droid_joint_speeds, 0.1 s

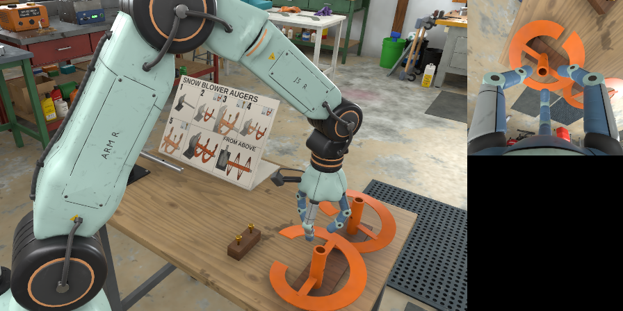R joints 21 16 106 4 50 -36, 417 -164 178, -1 0 -100, 98 21 0, 47, tips 0 -32 147, 27 16 147, -27 16 147. Torso joints 255. Base. Camera -154 -451 694, 64 59 -49, 68 -73 2

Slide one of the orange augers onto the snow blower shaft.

[0.05, 0.24, -0.02, 0.00, -0.23, 0.28, 0.66, 0.000, 0.000, 0.000, 0.000, 0.000, 0.000, 0.000, 0.000, 0.000, 0.000, 0.000, 0.000, 0.00]
